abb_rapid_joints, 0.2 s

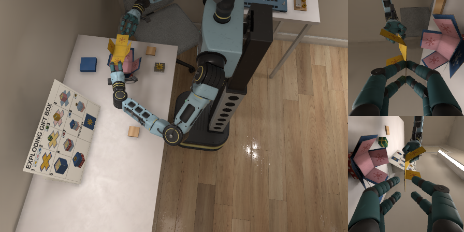R joints 26 52 -44 91 147 -47 -99, 509 -118 1001, 27 96 -10, 0 10 99, 23, tips 18 -20 131, 19 19 131, -19 18 131, -19 -19 131. L joints 24 46 -39 96 126 -41 -83, 516 81 998, 31 -93 -19, -1 19 -98, 0, tips 18 6 130, 19 -5 130, -19 -6 130, -19 5 130. Torso joints 753. Base. Camera 165 760 2118, 3 -37 -93, -99 -13 2
T_ROB_R: MoveAbsJ [26.5,52.4,-43.8,91.4,146.6,-47.1,-98.7], vmax, fine, tool0;
T_ROB_R: g_MoveTo 22.7;
T_ROB_R: Set_thumb [18.3,-20.0,130.6];
T_ROB_R: Set_index [18.6,18.9,130.9];
T_ROB_R: Set_middle [-18.6,18.2,130.9];
T_ROB_R: Set_ring [-18.6,-18.7,130.9];
T_ROB_L: MoveAbsJ [24.3,46.5,-39.1,96.2,126.3,-41.5,-83.2], vmax, fine, tool0;
T_ROB_L: g_MoveTo 0.0;
T_ROB_L: Set_thumb [18.2,6.0,129.9];
T_ROB_L: Set_index [18.6,-5.5,129.9];
T_ROB_L: Set_middle [-18.6,-5.7,130.2];
T_ROB_L: Set_ring [-18.6,5.5,130.2];
Set_torso [753.2];
Set_base [0.0,0.0,0.0];

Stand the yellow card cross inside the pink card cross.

T_ROB_R: MoveAbsJ [27.2,49.6,-43.8,90.7,143.6,-46.0,-96.9], vmax, fine, tool0;
T_ROB_R: g_MoveTo 13.3;
T_ROB_R: Set_thumb [18.3,-15.2,129.5];
T_ROB_R: Set_index [18.6,10.9,128.3];
T_ROB_R: Set_middle [-18.6,10.2,128.2];
T_ROB_R: Set_ring [-18.6,-10.7,128.3];
T_ROB_L: g_MoveTo 0.2;
T_ROB_L: Set_thumb [18.3,-5.2,124.6];
T_ROB_L: Set_index [18.6,13.1,119.2];
T_ROB_L: Set_middle [-18.6,15.1,117.4];
T_ROB_L: Set_ring [-18.6,-14.2,118.5];
